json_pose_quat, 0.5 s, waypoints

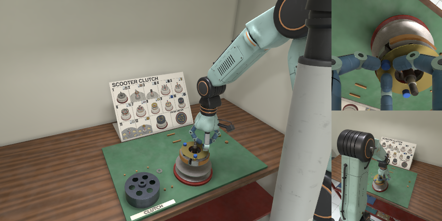R 376 40 130, 0 0 -100, -1 100 0, 21, tips 0 -18 132, 16 9 132, -16 9 132. Base. Camera -172 471 654, 79 -38 -48, -42 -91 1
{"arm": {"position": [0.376, 0.040, 0.130], "rotation": [0.000, -0.006, 1.000, -0.001], "gripper": 0.021, "thumb": [0.000, -0.018, 0.132], "index": [0.016, 0.009, 0.132], "middle": [-0.016, 0.009, 0.132]}, "base": [0.000, 0.000, 0.000]}

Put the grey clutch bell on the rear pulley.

{"arm": {"position": [0.375, 0.045, 0.151], "gripper": 0.023, "thumb": [0.000, -0.020, 0.133], "index": [0.017, 0.010, 0.132], "middle": [-0.017, 0.010, 0.133]}}
